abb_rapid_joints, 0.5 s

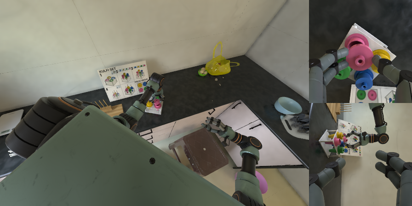R joints 14 12 65 101 -95 -101, 479 -103 251, 0 100 0, 0 0 100, 52, tips 0 -35 146, 12 34 147, -12 34 147. L joints 17 4 87 4 -104 -38, 512 264 157, 1 0 -100, -79 61 0, 39, tips 0 28 145, 12 -28 146, -12 -28 146. Torso joints 939. Base. Head 32 57. Camera 114 36 837, 46 29 -84, 53 -85 0
T_ROB_R: MoveAbsJ [13.6,11.9,65.3,100.7,-94.9,-100.7], vmax, fine, tool0;
T_ROB_R: g_MoveTo 52.5;
T_ROB_R: Set_thumb [0.0,-35.3,145.7];
T_ROB_R: Set_index [11.5,34.2,146.7];
T_ROB_R: Set_middle [-11.5,34.3,147.0];
T_ROB_L: MoveAbsJ [17.3,4.3,87.2,4.2,-104.0,-37.6], vmax, fine, tool0;
T_ROB_L: g_MoveTo 39.2;
T_ROB_L: Set_thumb [0.0,28.3,145.0];
T_ROB_L: Set_index [11.5,-28.1,146.3];
T_ROB_L: Set_middle [-11.5,-27.9,146.1];
Set_torso [938.7];
Set_base [0.0,0.0,0.0];
Set_head [31.9,57.0];

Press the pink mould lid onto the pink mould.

T_ROB_R: g_MoveTo 52.9;
T_ROB_R: Set_thumb [0.0,-35.6,145.7];
T_ROB_R: Set_index [11.5,34.5,146.8];
T_ROB_R: Set_middle [-11.5,34.5,147.0];
T_ROB_L: MoveAbsJ [18.5,2.9,85.8,2.8,-103.8,-36.6], vmax, fine, tool0;
T_ROB_L: g_MoveTo 24.5;
T_ROB_L: Set_thumb [0.0,11.4,139.6];
T_ROB_L: Set_index [11.5,-14.8,143.2];
T_ROB_L: Set_middle [-11.5,-13.8,142.4];
